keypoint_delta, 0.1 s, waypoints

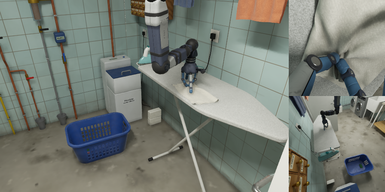R 265 569 1207, 0 100 0, -100 0 5, 0, tips 0 -5 147, 100 0 141, 0 9 148, -98 0 141. Base. Camera 1466, -1 47 88, 100 2 0

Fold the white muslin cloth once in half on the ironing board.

R500502500500500500500500500t500509495i499500501m500486492r504500502 B500499500
